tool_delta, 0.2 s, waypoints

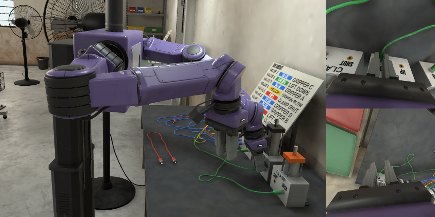R 179 329 707, 15 98 13, -64 0 77, 23. L 364 498 959, 29 96 2, -8 0 100, 12. Base. Camera 541, 2 30 95, 100 -5 0

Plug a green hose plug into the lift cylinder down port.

R500501499500500500500 L502501499499501500488 B500500500
